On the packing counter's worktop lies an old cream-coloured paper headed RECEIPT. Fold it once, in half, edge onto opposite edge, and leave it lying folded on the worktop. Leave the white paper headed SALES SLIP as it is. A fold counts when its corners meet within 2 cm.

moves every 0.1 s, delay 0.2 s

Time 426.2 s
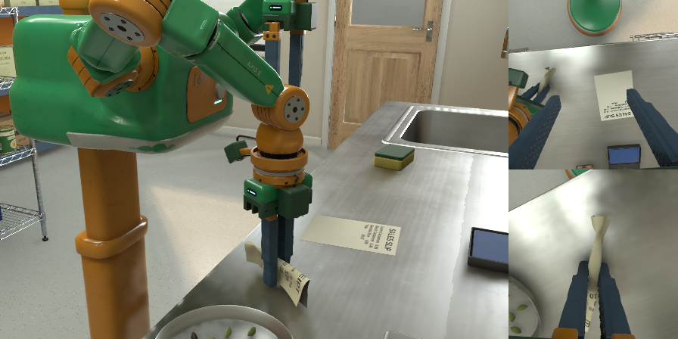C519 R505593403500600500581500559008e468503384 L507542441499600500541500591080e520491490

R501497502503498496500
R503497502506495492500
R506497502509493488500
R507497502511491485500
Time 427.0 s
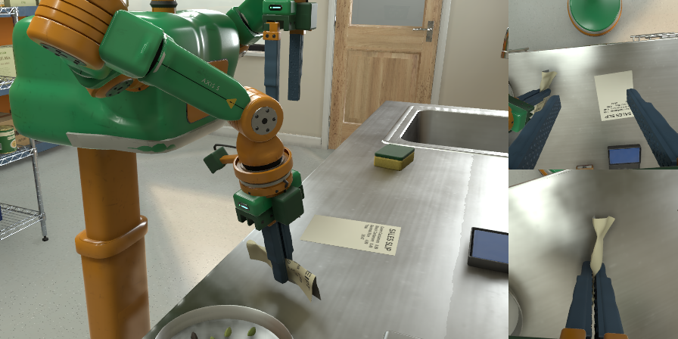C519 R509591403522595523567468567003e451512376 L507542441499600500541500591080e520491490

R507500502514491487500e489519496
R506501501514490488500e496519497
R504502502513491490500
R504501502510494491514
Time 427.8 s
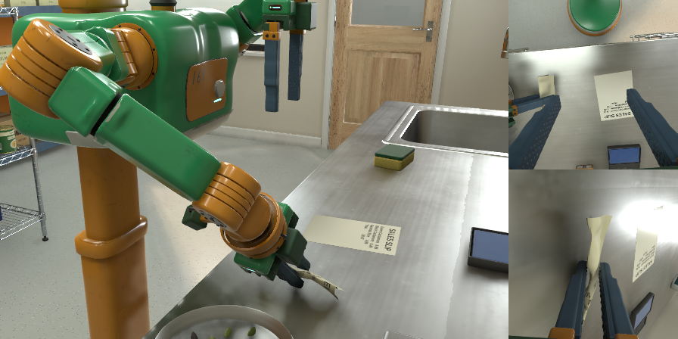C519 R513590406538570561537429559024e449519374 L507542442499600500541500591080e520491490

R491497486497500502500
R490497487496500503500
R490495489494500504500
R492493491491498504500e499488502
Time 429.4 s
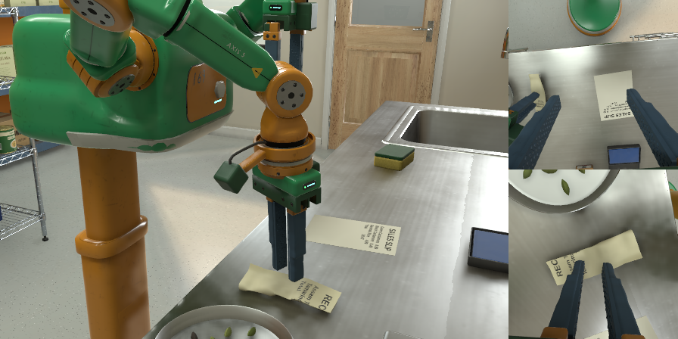C519 R508585397503600505430499571021e465500384 L507542441499600501541500591080e520491490

R500500503498491501500
hold
hold
hold
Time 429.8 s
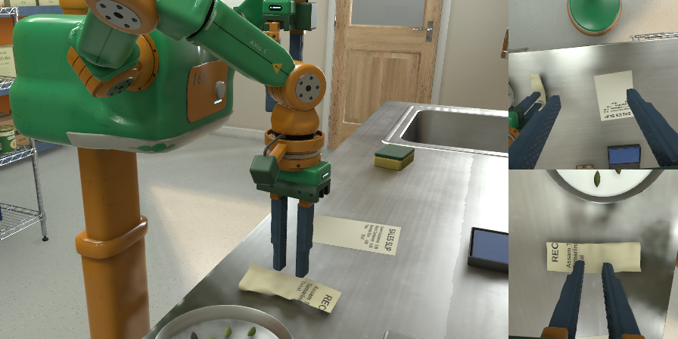C519 R509586398500600499415500553021e467500385 L507542441499600500541500591080e520491490

R496501494500496499500
R493503487500492499500
R493508487500493500500
R495513492
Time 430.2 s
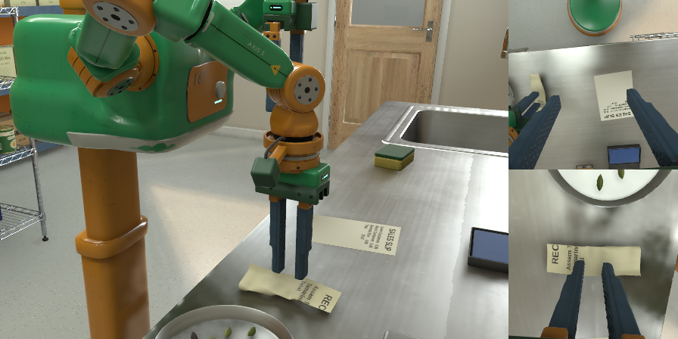C519 R508586395501600500412501548021e464502383 L507542441499600500541500591080e520491490

R498515497
R499515501
R499511502
R498508501500500500503
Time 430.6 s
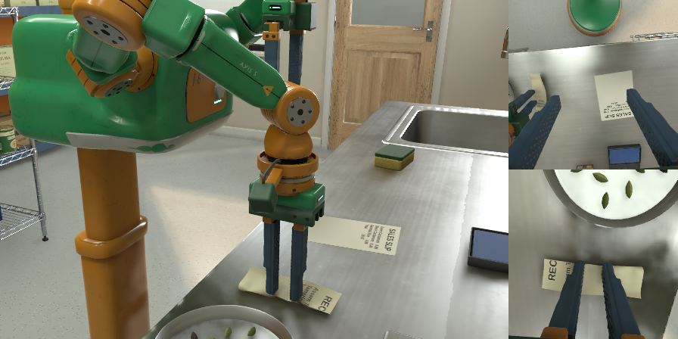C519 R507593393500600500411500546021e465505382 L507542441499600500541500591080e520491490

R497507501
R496504502500500500512
R495503503
R495503503500501500514
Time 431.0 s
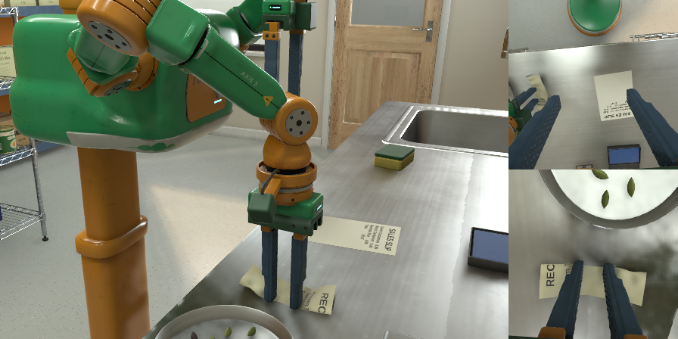C519 R506594393500600500411500545033e465505382 L507542441499600500541500591080e520491490

R495503503
R495503503500500500513
R495503503
R495503503500500500512
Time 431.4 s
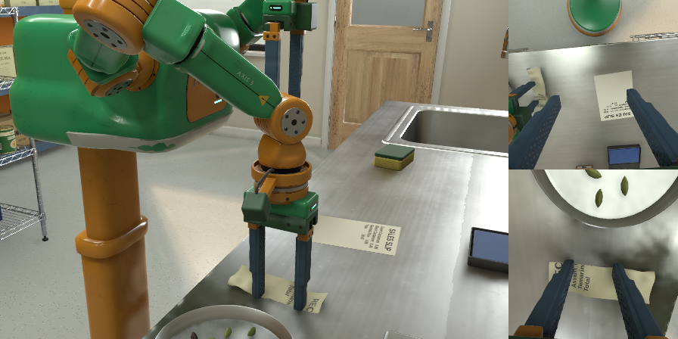C519 R505594394500600500411500546058e464505381 L507542441499600500541500591080e520491490

R495503503
R495503503500500500511
R494503503
R494502503
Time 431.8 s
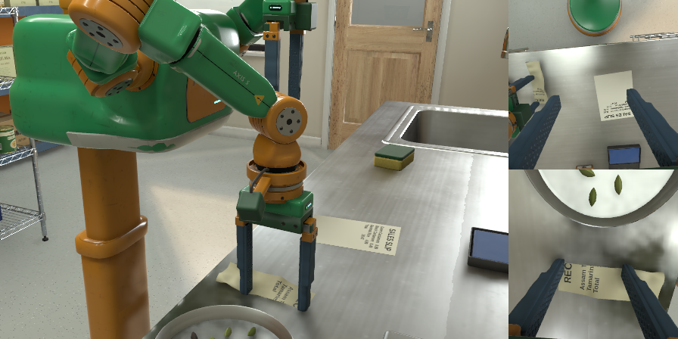C519 R503594394500600501411500546080e464505381 L507542441499600500541500591080e520491490

R496499502
R498495501
R500487501
R500480502
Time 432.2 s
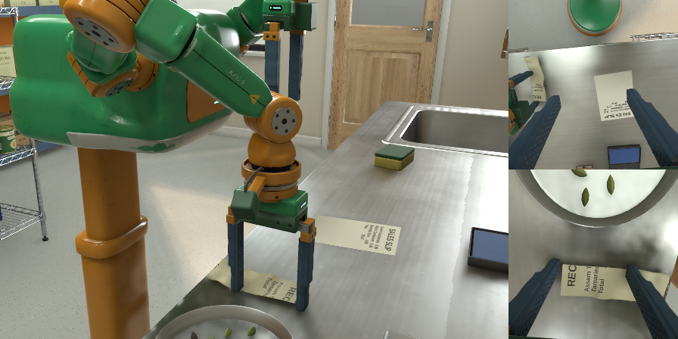C519 R502593395500600501411500546080e462504381 L507542441499600500541500591080e520491490

R500476502499500500500
R500476501
R500484501
hold
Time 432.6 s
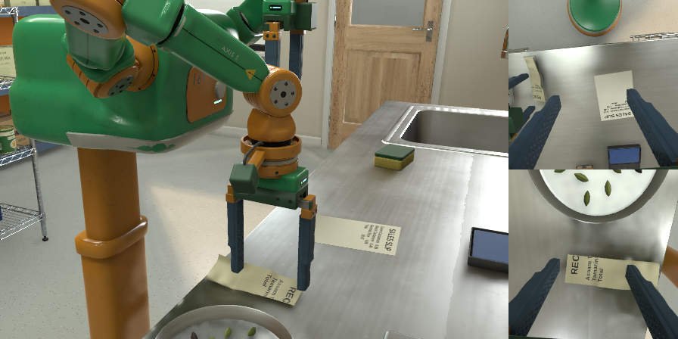C519 R502584395500600500411500546080e459500382 L507542441499600500541500591080e520491490

R499499501
hold
R498499502500500500478
R494500504
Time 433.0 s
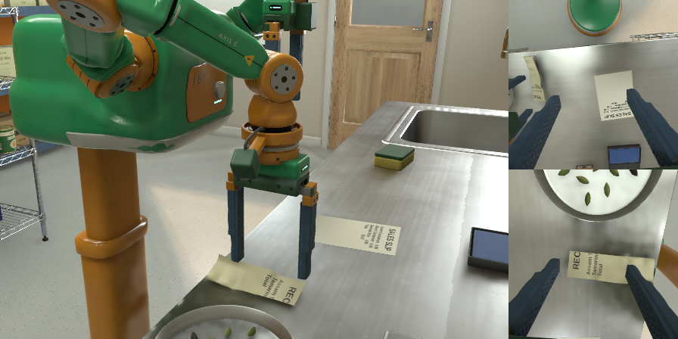C519 R502583395500600500411500546080e458500382 L507542441499600500541500591080e520491490

R487501507500499500467
R479502511
R473503513500498500477
R472505513
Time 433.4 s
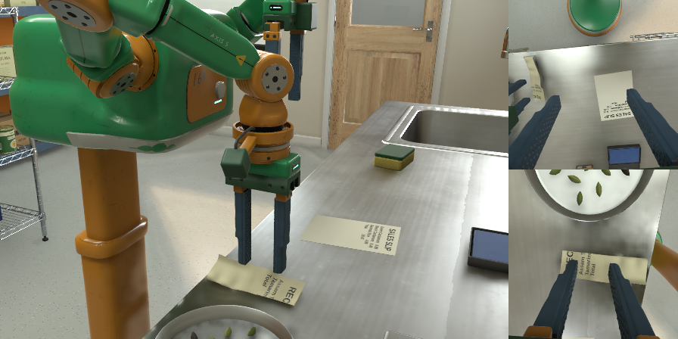C519 R497583397500600500411501545035e454500381 L507542441499600500541500591080e520491490

R475507511500498501500
R482509508
R490510506501499501500
R495510504
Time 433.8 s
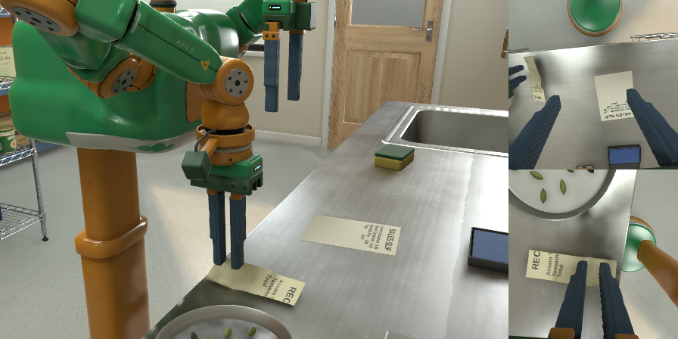C519 R487587401501600499410501543014e448501380 L507542441499600500541500591080e520491490

R497508502
R498508500
R498507498
R497507497
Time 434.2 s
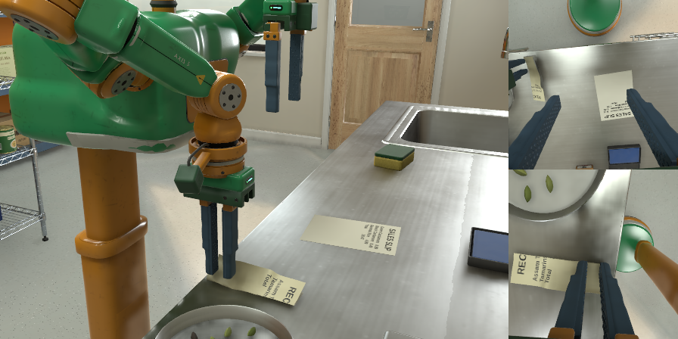C519 R486590401500600500409500542014e449503379 L507542441499600500541500591080e520491490

R497507498
R498506498
R498505498
R499505499
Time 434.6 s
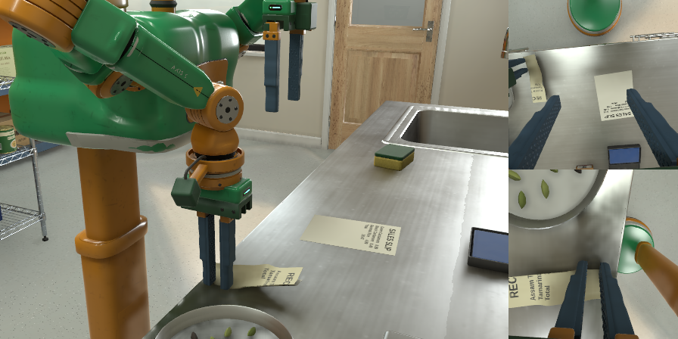C519 R485593399500600500409500542014e449505378 L507542441499600500541500591080e520491490

R500505500
R502502500
R505501498
R510501496
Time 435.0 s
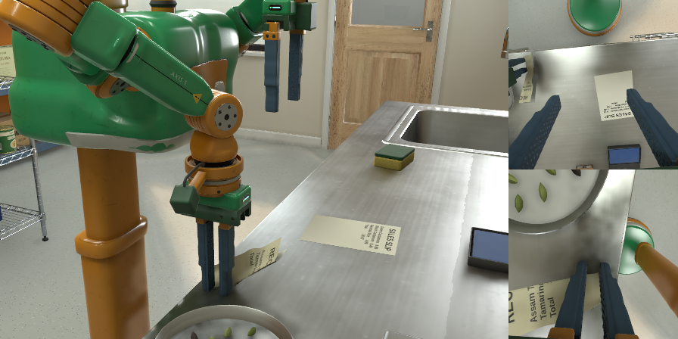C519 R486594399500600500409500542014e449505378 L507542441499600500541500591080e520491490

R514501493
R517501492
R517501492499500499500
R515500493
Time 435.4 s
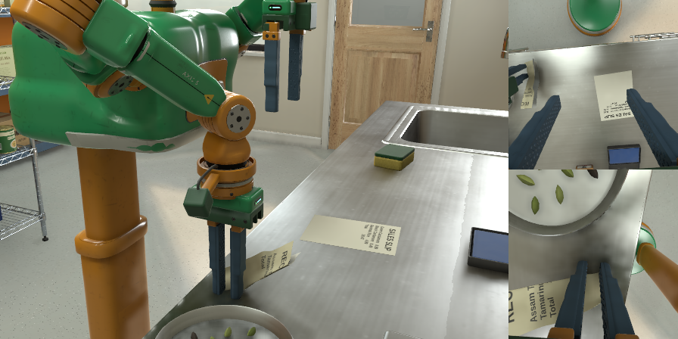C519 R491594396499600501409499542015e453505379 L507542441499600500541500591080e520491490

R512500494
R507498497
R502495499
R500490500
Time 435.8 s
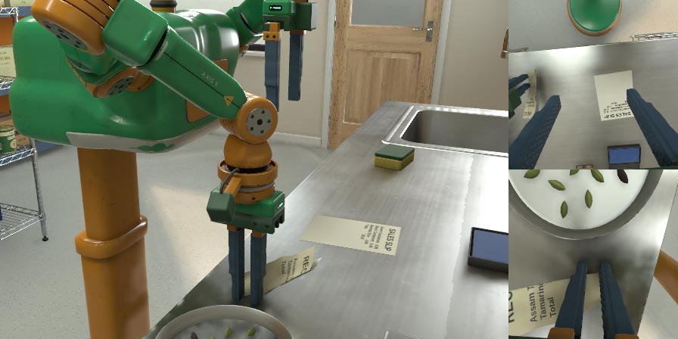C519 R496594394500600501409500542014e457505379 L507542441499600500541500591080e520491490

R499487500499500500511
R498484500
R498482499500500500528
R499480499
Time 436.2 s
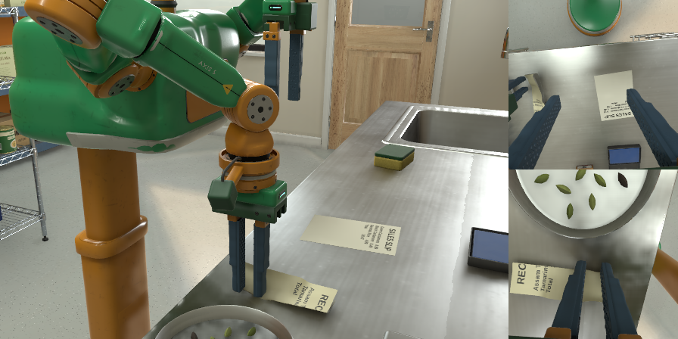C519 R496588393500600500409500542035e454503379 L507542441499600500541500591080e520491490

R499481499
R499488500
R499495501
hold
